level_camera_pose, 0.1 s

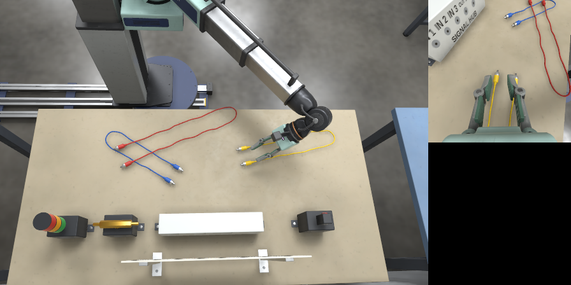R 212 991 329, -68 69 -25, -43 -9 90, 31. Camera 1073, 6 94 34, 100 -6 0
R553748332432569475457491590031

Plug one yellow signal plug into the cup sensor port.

R551750329427565480473499596031
